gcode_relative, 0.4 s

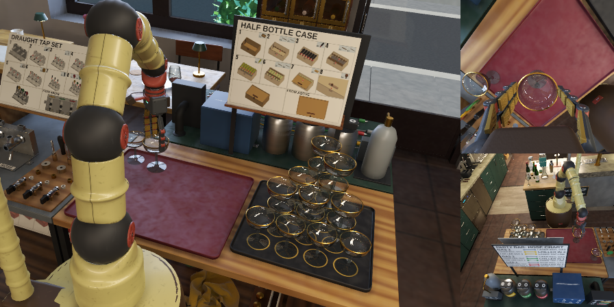R 589 97 222, 1 1 -100, -75 -67 -1, 89. Camera -522 -349 944, 83 14 -54, 21 -98 7

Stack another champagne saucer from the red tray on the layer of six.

G91 G1 X-20.3 Y-87.0 Z38.8 A0.1 B0.0 C-1.1 S83.6
